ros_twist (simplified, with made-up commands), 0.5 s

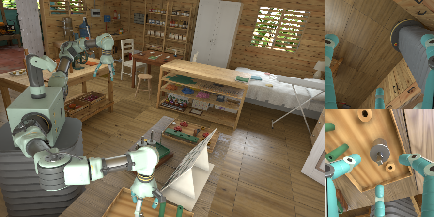R 503 -489 197, 0 -1 -100, -100 -9 0, 73, tips 0 -45 147, 39 22 147, -39 22 147. L 329 439 413, 0 0 -100, 44 -90 0, 142, tips 0 82 147, 71 -41 147, -71 -41 147. Base. Camera 400 -1075 910, 21 88 -43, 98 -18 10

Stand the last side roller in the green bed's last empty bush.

right_twist: {linear: {x: -0.005, y: 0.011, z: -0.126}, angular: {x: 0.00, y: 0.00, z: 0.20}}
right_gripper: {position: 0.074}
right_thumb: {thumb_x: 0.000, thumb_y: 0.000, thumb_z: 0.000}
right_index: {index_x: 0.000, index_y: 0.000, index_z: 0.000}
right_middle: {middle_x: 0.000, middle_y: 0.000, middle_z: 0.000}
left_twist: {linear: {x: 0.000, y: 0.000, z: 0.000}, angular: {x: 0.00, y: 0.00, z: 0.00}}
left_gripper: {position: 0.142}
left_thumb: {thumb_x: 0.000, thumb_y: 0.000, thumb_z: 0.000}
left_index: {index_x: 0.000, index_y: 0.000, index_z: 0.000}
left_middle: {middle_x: 0.000, middle_y: 0.000, middle_z: 0.000}
cmd_vel: {linear: {x: 0.000, y: 0.000}, angular: {z: 0.000}}
